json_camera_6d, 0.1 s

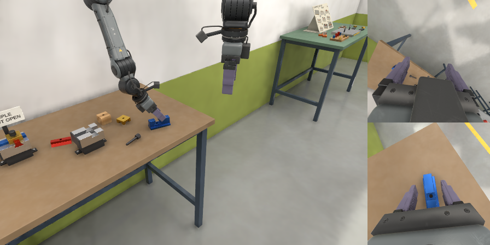R -113 -37 1158, 54 55 64, 43 47 -77, 60. L 135 -118 734, 1 85 53, -25 51 -82, 94. Base. Camera 644, -1 -85 -53
{"right": {"position": [-0.113, -0.037, 1.158], "rotation": [0.722, -0.691, -0.019, 0.432, 0.472, -0.768], "gripper": 0.060}, "left": {"position": [0.135, -0.118, 0.734], "rotation": [0.967, 0.130, -0.218, -0.253, 0.515, -0.819], "gripper": 0.094}, "base": [0.000, 0.000, 0.000]}

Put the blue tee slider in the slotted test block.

{"right": {"position": [-0.109, -0.032, 1.163], "rotation": [0.723, -0.690, -0.017, 0.431, 0.471, -0.770], "gripper": 0.060}, "left": {"position": [0.135, -0.118, 0.734], "rotation": [0.967, 0.130, -0.218, -0.254, 0.514, -0.819], "gripper": 0.094}, "base": [0.000, 0.000, 0.000]}
